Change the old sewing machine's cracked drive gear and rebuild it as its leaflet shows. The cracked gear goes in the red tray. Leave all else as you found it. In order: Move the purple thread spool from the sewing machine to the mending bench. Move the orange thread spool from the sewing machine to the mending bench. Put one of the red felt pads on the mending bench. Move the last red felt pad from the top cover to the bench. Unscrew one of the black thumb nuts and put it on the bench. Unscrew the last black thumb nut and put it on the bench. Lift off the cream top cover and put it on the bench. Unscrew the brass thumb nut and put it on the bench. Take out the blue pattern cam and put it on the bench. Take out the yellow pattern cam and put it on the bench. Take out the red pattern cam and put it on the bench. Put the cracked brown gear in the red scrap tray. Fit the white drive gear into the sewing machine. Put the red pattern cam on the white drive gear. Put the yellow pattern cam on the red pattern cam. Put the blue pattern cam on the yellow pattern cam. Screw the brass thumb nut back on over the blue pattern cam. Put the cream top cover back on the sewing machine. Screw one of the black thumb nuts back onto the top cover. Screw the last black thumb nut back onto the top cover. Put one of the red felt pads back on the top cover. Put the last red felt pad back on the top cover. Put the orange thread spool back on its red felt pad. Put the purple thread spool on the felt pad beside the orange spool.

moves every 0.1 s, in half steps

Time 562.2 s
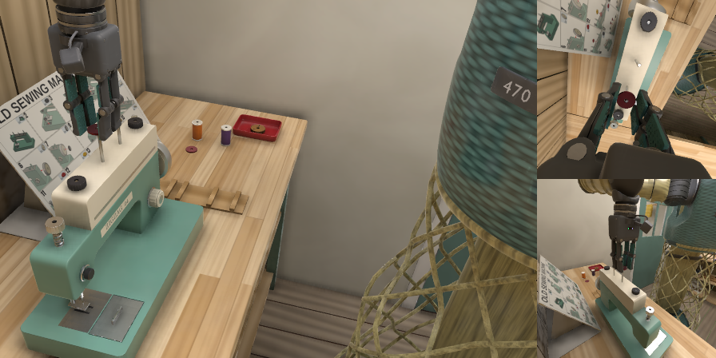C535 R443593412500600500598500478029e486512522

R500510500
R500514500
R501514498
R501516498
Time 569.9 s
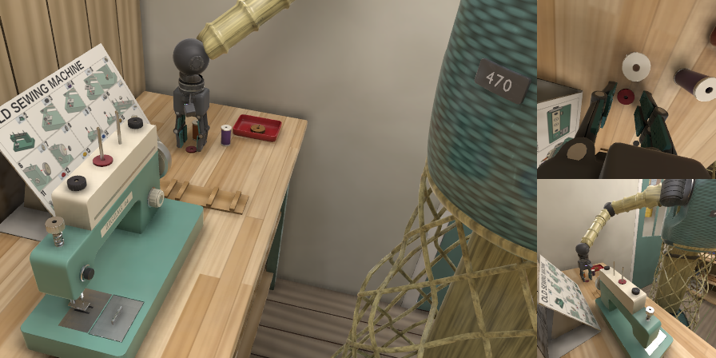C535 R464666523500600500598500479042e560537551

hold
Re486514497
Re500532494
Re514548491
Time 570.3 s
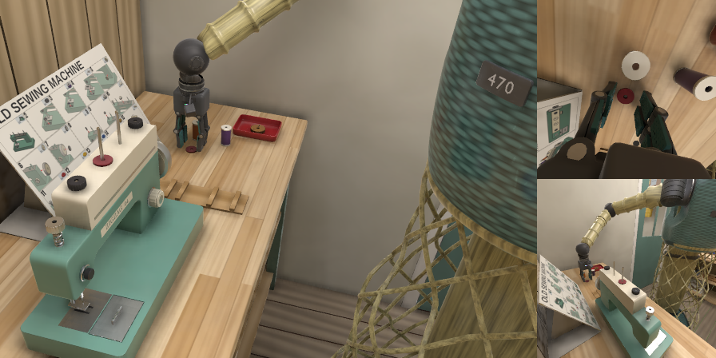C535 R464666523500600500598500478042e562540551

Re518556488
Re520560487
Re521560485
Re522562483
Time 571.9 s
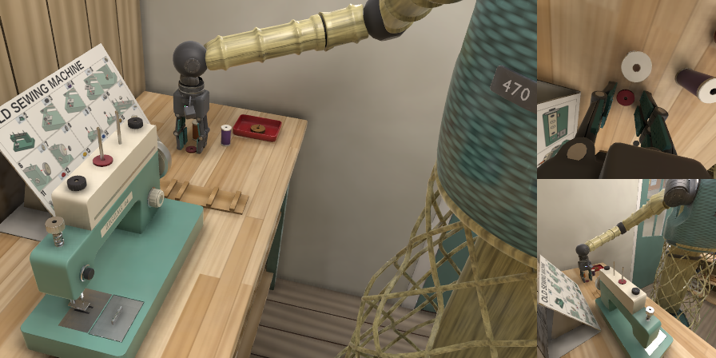C535 R464668523500600500598500479042e579578538

R500508500
R501508498
R501506498
R501504498
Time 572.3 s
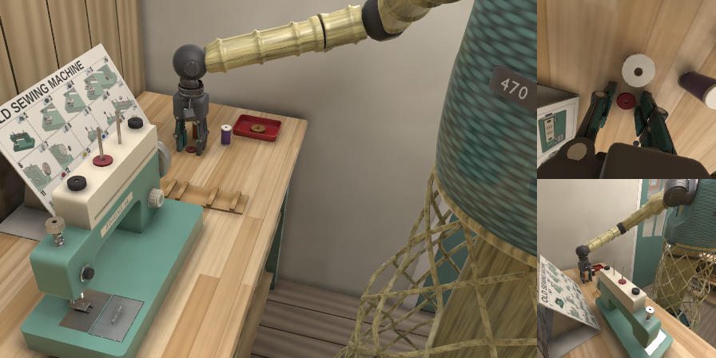C535 R463669523500600500598500479042e578578538

hold
hold
R500504500500500500482
Re501508496
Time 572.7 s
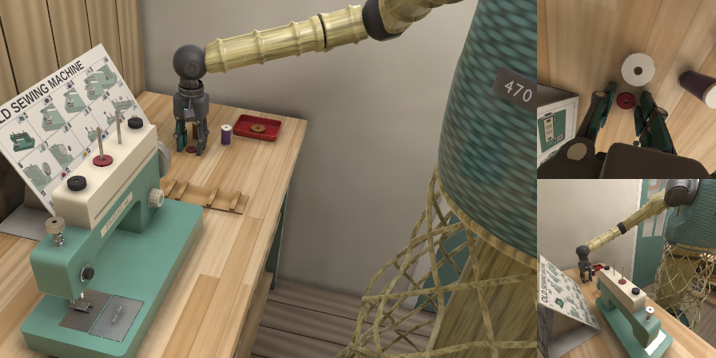C535 R463669523500600500598500479035e578578538

hold
R501504498
hold
hold
R501496498
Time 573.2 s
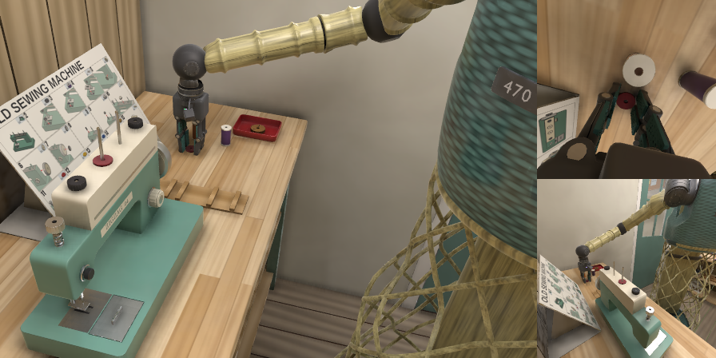C535 R463669523500600500598500479029e578579537

R499484497
R499468497
R500458500
R501452498e505488504
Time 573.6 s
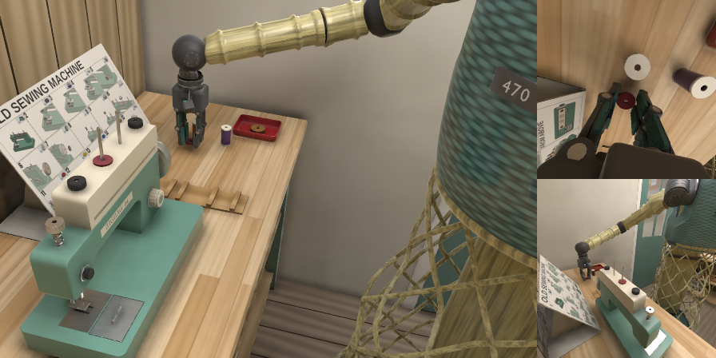C535 R463662523500600500598500479029e579576539

R498448495
R500446494
R501446492e503486508
R501446487
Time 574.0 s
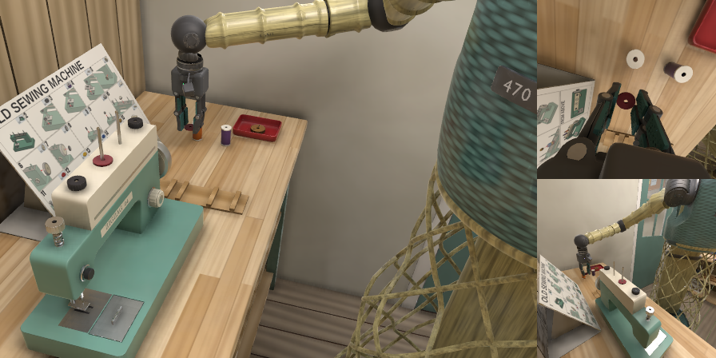C535 R463650522500600500598500479029e580573540

R499444480
R499440470e498488506
R502436458
R497430447e487492506
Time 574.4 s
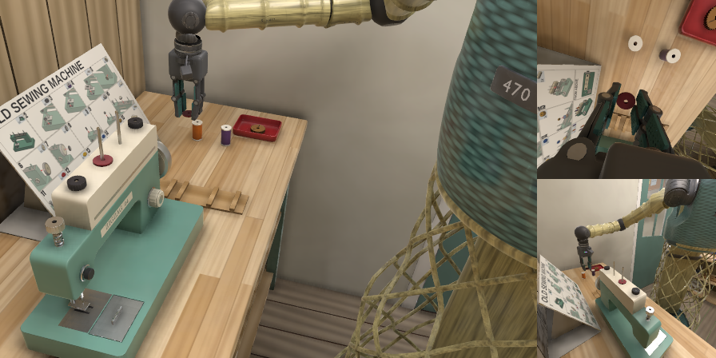C535 R463637514500600500598500478029e580570542

R494428439
R491426436
R490426438e468490505
R494426439
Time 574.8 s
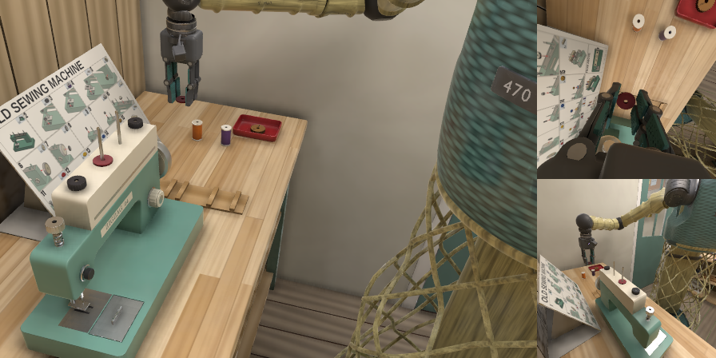C535 R461620501500600500598501478029e575568543

R496426440
R496426438e459490505
R495426438e454468514
R493428435e445442519
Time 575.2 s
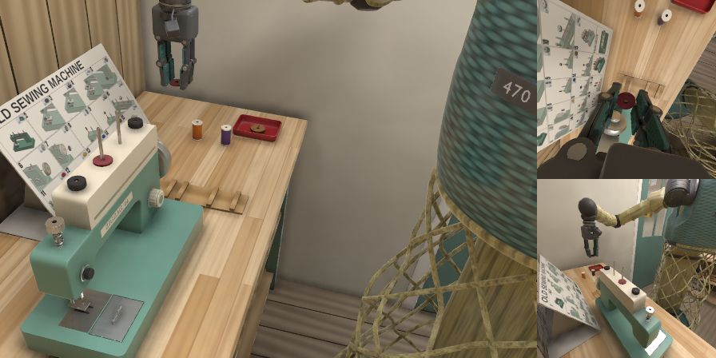C535 R461604487499600500598501478029e567564545

R490428432
R488434427
R486442421
R484456416
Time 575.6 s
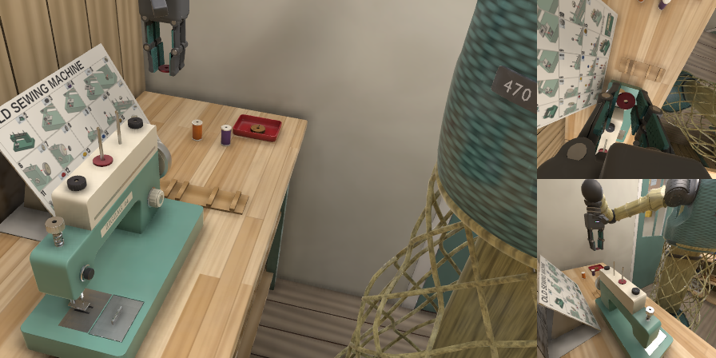C535 R458590471500600501598500479029e552554546

R479468412
R478480408
R477488407
R475494406
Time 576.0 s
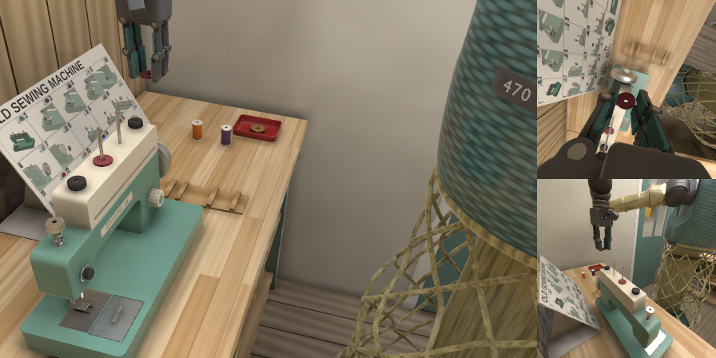C535 R453586451500600501598500479029e531541544

R474496408
R473498416
R476500426
R477500439
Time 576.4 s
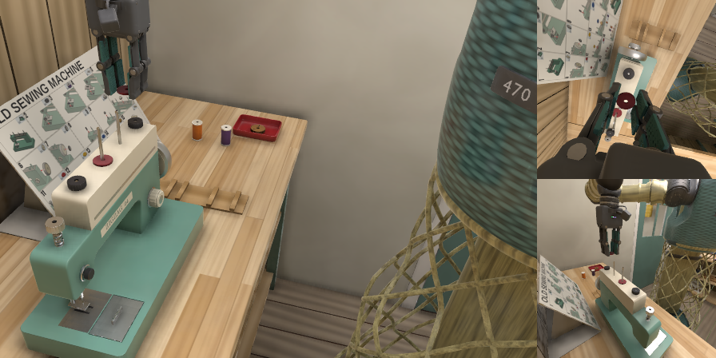C535 R448586433500600501598500479029e510522538

R480500451
R488504465
R494510476
R496514488
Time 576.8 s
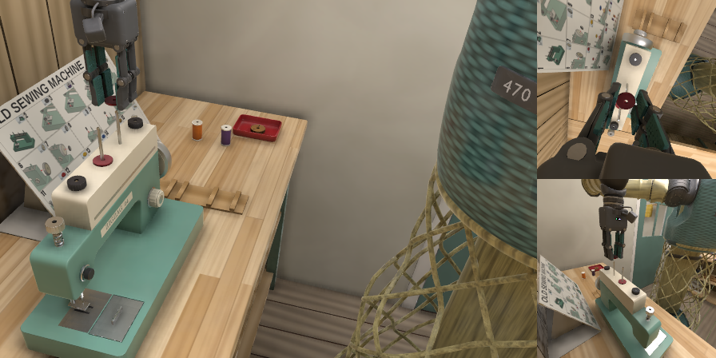C535 R446588427500600500598500479029e501513533

R499516497
R500510500
hold
R501500498
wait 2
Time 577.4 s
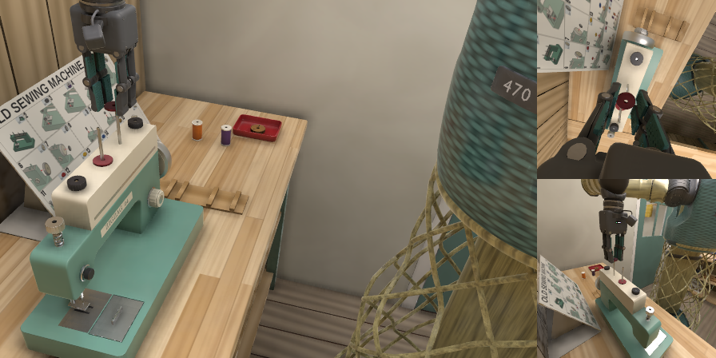C535 R445590426500600500598500479029e500513532

hold
R499500502
R499500504
hold
hold
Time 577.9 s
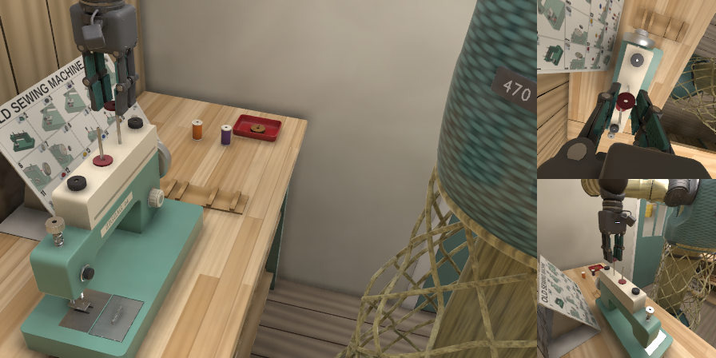C535 R445590427500600500598500479029e500513532

hold
R504500500
R507502498
R505504498
R503504497
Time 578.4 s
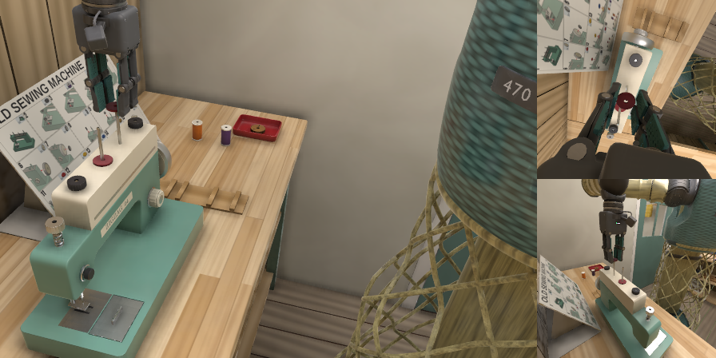C535 R446590427500600500598500479029e501513532

hold
R501504498
hold
hold
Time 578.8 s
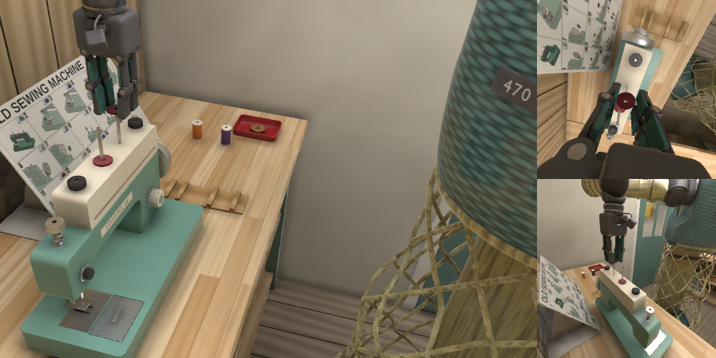C535 R446591427500600500598500479029e500513532

hold
R501500498
R501504498
hold
R501504498
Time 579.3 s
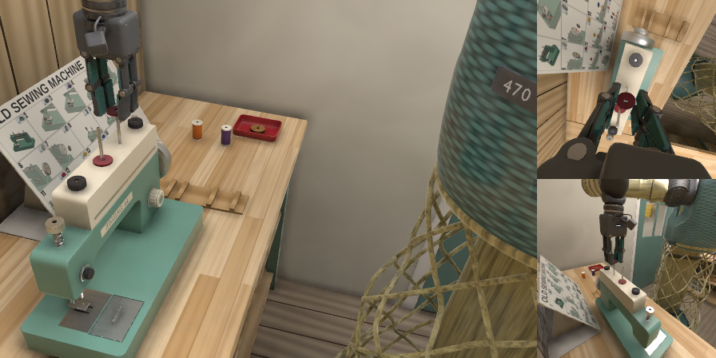C535 R446592427500600500598500479029e500513532

R501504498
R501504498
R501504498
hold
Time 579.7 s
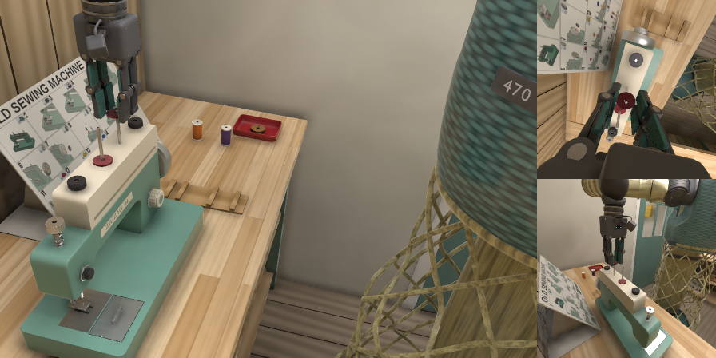C535 R446593427500600500598500479029e500513532

R500502500
hold
hold
hold
R503504499
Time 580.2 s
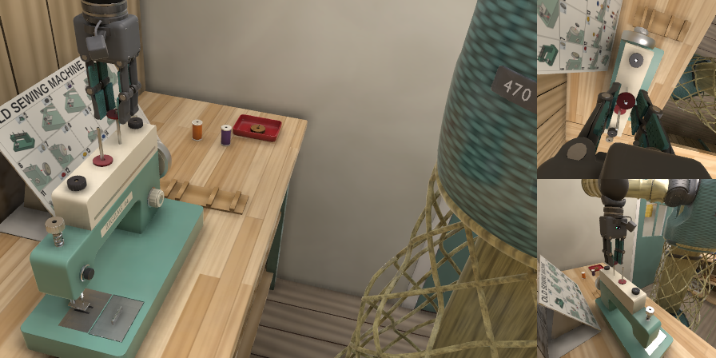C535 R446594427500600500598500479029e500513532

R503510499
R501516498
R501520498
R501522498
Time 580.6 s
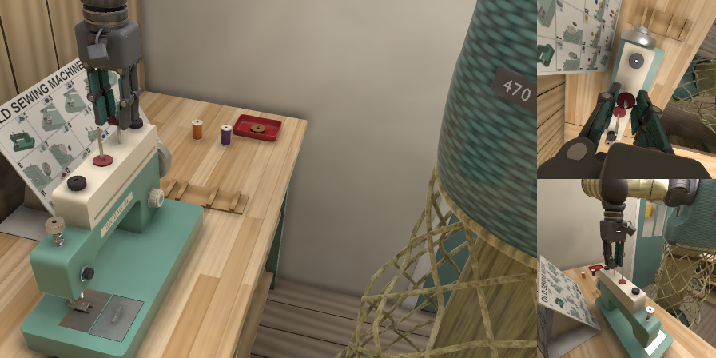C535 R446597427500600500598500479029e499513531

R501522498
R502524501
R502524501
R501524498
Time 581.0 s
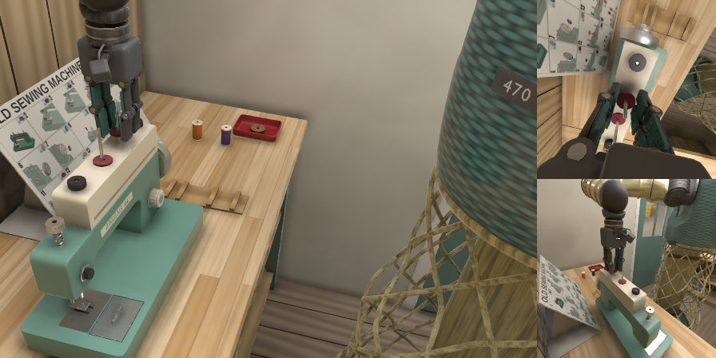C535 R446603427500600500598500479029e498512530

R501522498
R500520500
R502516501
hold
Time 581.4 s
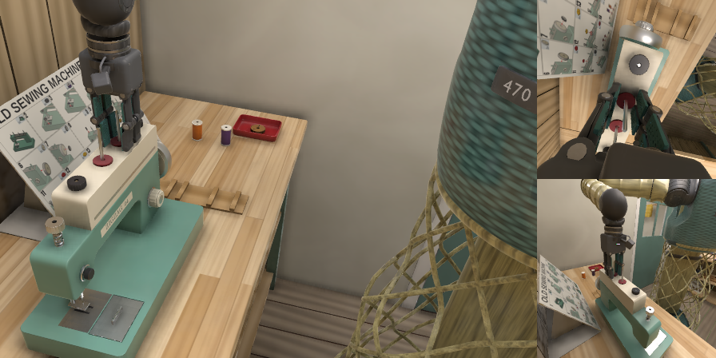C535 R446607427500600500598500479029e496512529

R501502498
hold
hold
R501502498500502500514
hold
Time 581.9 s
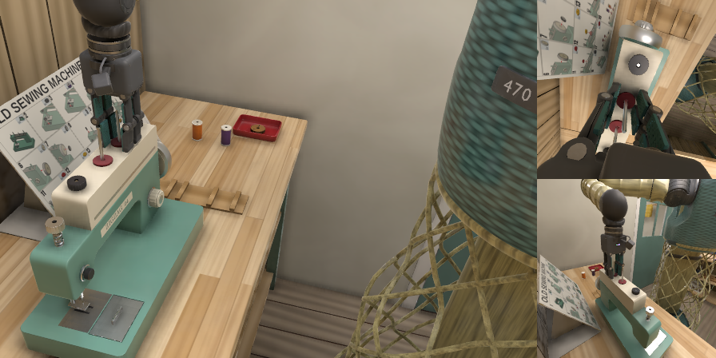C535 R446607427500600500597500478038e496512529

hold
hold
hold
hold
R500486500
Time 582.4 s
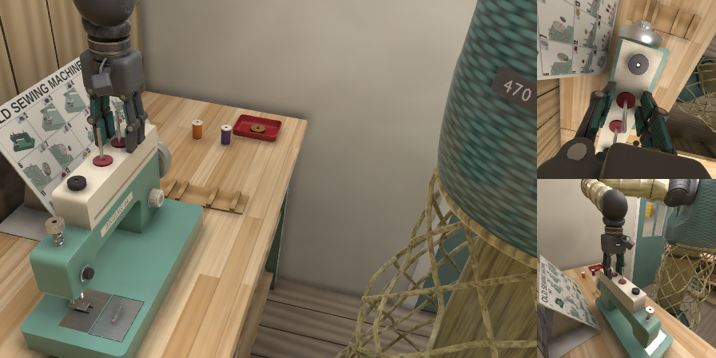C535 R446607427500600500597500478043e496512529

R500468500
R501452498
R501442496
R501438496
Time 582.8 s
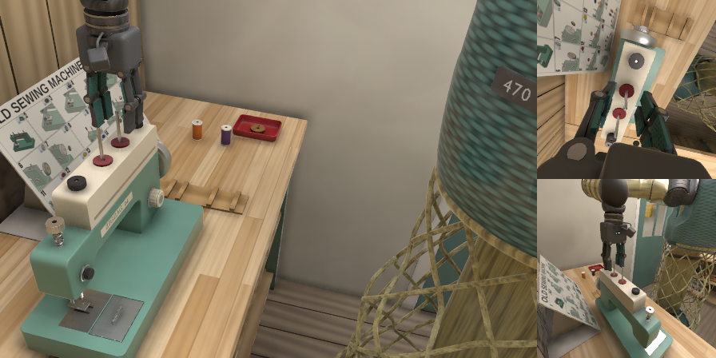C535 R446596427500600500597500478044e499513531

R501436503502500501504
R508450523
R517466543
R523482567
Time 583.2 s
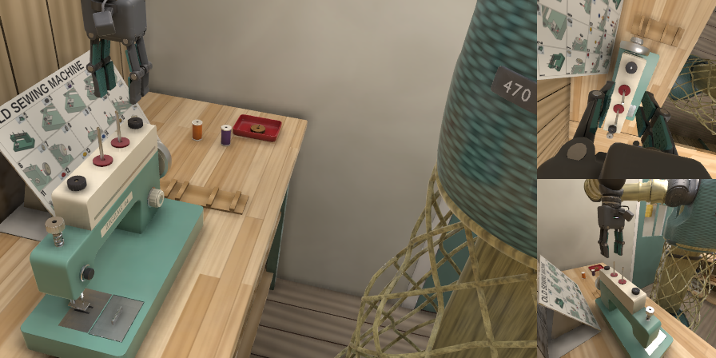C535 R448586434499600500598501478048e507520536

R525494583e597608538
R529498591501500498500
R530500592501500498504
R530504593
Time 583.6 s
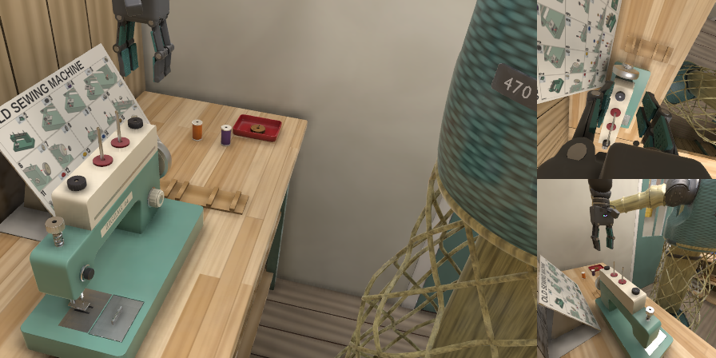C535 R454585454500600499598500478052e530544543

R529508591
R526518592
R522526591
R519534589
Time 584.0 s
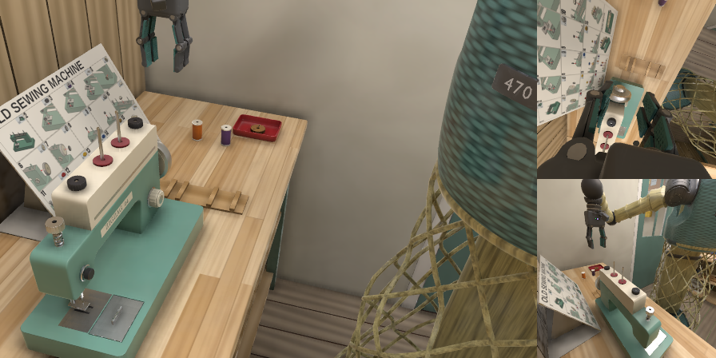C535 R459590474500600499598500478052e551558545

R516540586
R513548581503500499503
R511554580
R510560577502500501495e560520496
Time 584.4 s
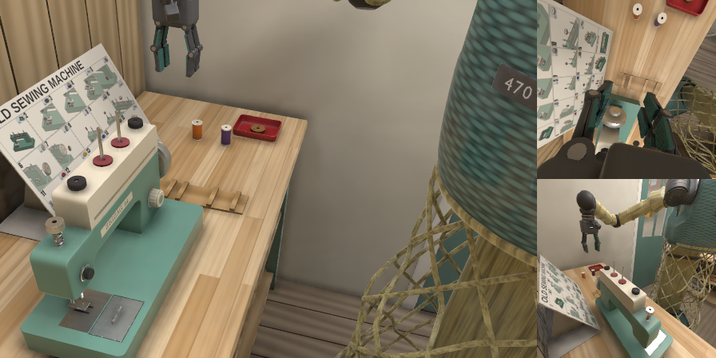C535 R461601492500600499598500478055e566563545

R510562577
R510562577
R509562575502500501505e543510495
R507562574
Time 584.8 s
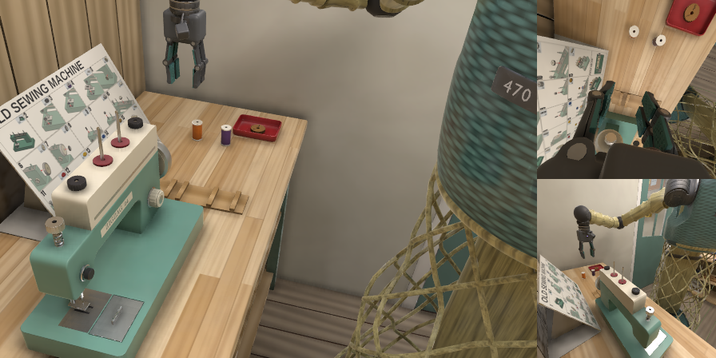C535 R463614509500600499598500478050e577566544

R505560575
R506560578e526508493
R508562576
R508558572
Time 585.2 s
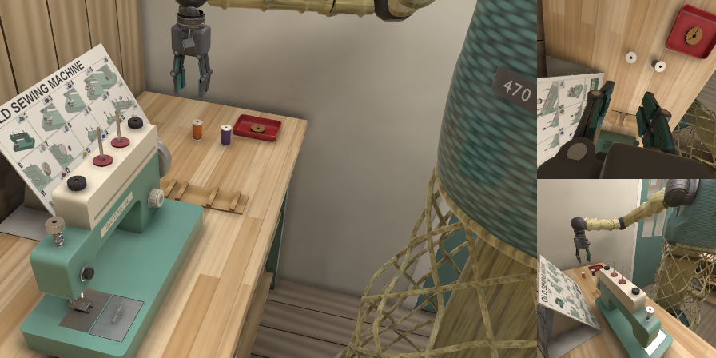C535 R464628526500600499598500478050e583568542

R508552568
R507550554e511510494
R505552543
R504552527
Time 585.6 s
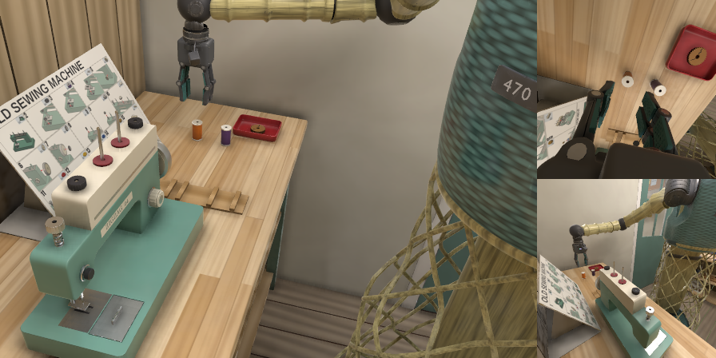C535 R465640537500600500598500478050e585569541

R502552516e500514494
R502550505
R503546499
R503538497
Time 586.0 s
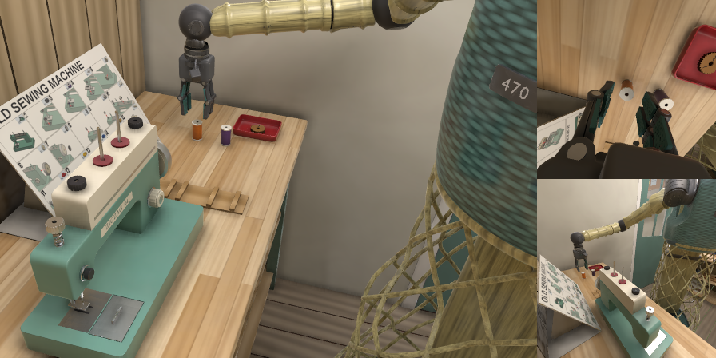C535 R465651539500600500598500478050e584572540

R503528497e498514493
R501514496
hold
hold
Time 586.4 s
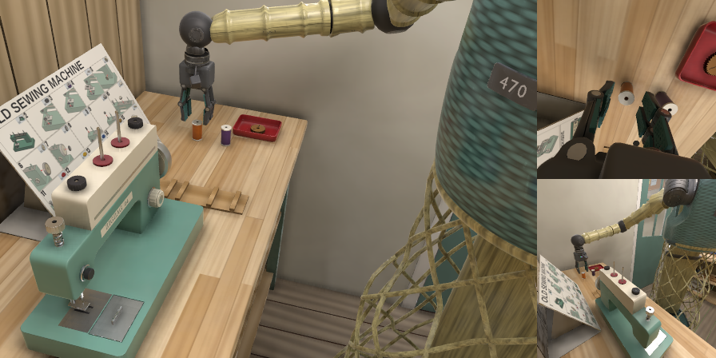C535 R465654539500600500597500478050e584574539

hold
hold
hold
R501498496
hold
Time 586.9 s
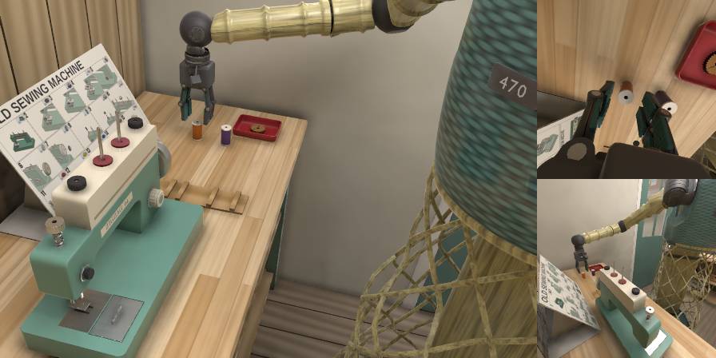C535 R465654538500600500597500478050e585574539

hold
hold
R500508500
R499518502500500500503
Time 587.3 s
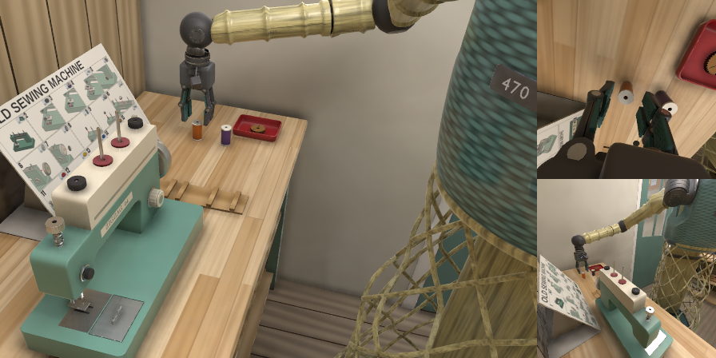C535 R466655538500600500598500478050e584574539

R499524502500500500503
R500524500500500500497
R500524500
R500526500500500500497e498514495
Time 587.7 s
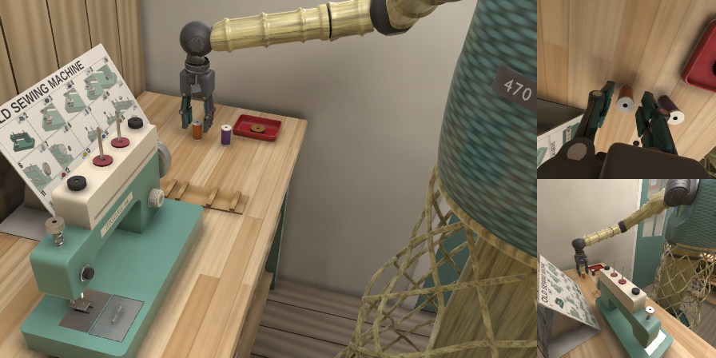C535 R465661539500600500598500478045e583575539

R500524500
R500522500
R501518498
R501514498
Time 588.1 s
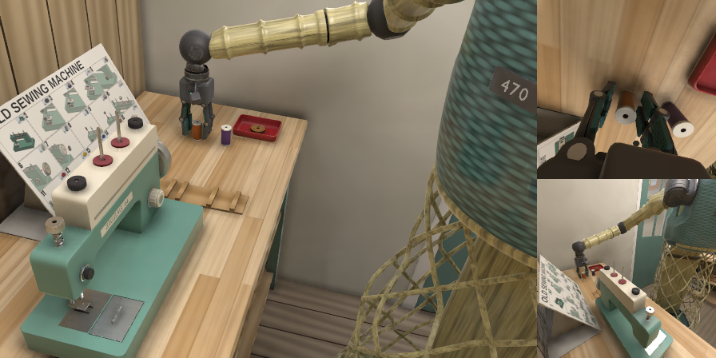C535 R465666539500600500598500478045e582577538

hold
R501500496500498500503
R501498496500498500476
hold
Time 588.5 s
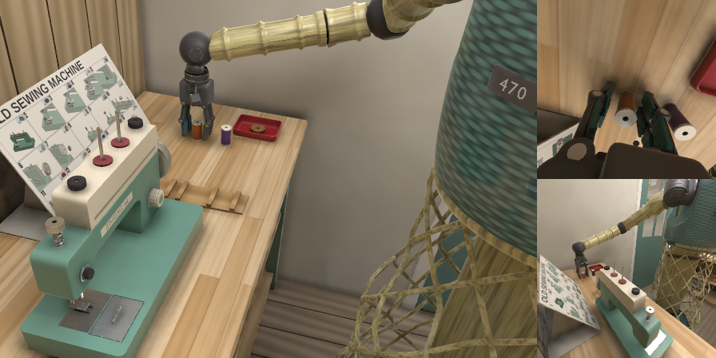C535 R465666539500600500598500479040e582577538

hold
hold
R501498498
hold
hold
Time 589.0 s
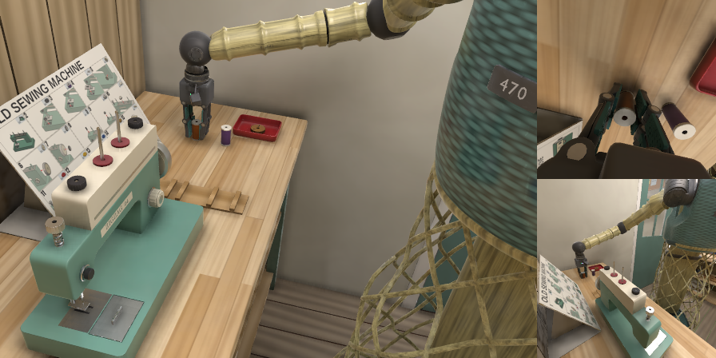C535 R465666539500600500598500479027e582577538

hold
hold
hold
R500500500
